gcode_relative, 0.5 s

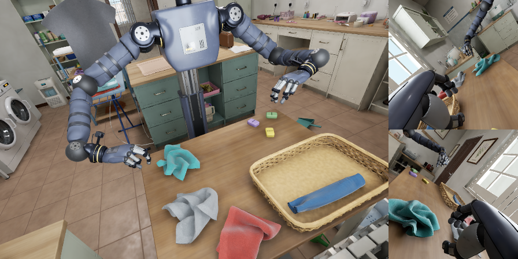R 477 -389 105, 17 49 -85, 28 81 52, 34, tips 15 22 125, 24 71 125, 6 72 125, -10 40 66, -22 39 60. L 488 202 184, 9 -49 -86, -15 85 -50, 40, tips 15 -19 124, 23 -74 125, 7 -75 125, -10 -40 66, -21 -39 60. Base. Camera 1017 -300 584, -78 19 -59, 34 93 -15

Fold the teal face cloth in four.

T1 G91 G1 X-38.9 Y3.7 Z-50.4 A10.4 B-3.2 C10.6 S34.6
